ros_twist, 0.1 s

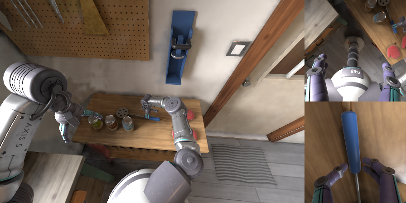R 388 -319 850, -3 -2 -100, -58 82 0, 22, tips 0 -17 96, 8 16 96, -8 16 96. L 276 0 1290, 0 0 -100, 0 -100 0, 83, tips 0 50 96, 8 -49 97, -8 -49 97. Camera 37 -48 1612, 45 -39 -80, -65 -76 0

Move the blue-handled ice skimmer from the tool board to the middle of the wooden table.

right_twist: {linear: {x: -0.018, y: 0.007, z: 0.209}, angular: {x: 0.00, y: 0.00, z: 0.00}}
right_gripper: {position: 0.034}
right_thumb: {thumb_x: 0.000, thumb_y: -0.038, thumb_z: -0.003}
right_index: {index_x: 0.000, index_y: 0.040, index_z: -0.001}
right_middle: {middle_x: 0.000, middle_y: 0.038, middle_z: -0.001}
left_twist: {linear: {x: 0.000, y: 0.000, z: 0.000}, angular: {x: 0.00, y: 0.00, z: 0.00}}
left_gripper: {position: 0.083}
left_thumb: {thumb_x: 0.000, thumb_y: 0.000, thumb_z: 0.000}
left_index: {index_x: 0.000, index_y: 0.000, index_z: 0.000}
left_middle: {middle_x: 0.000, middle_y: 0.000, middle_z: 0.000}
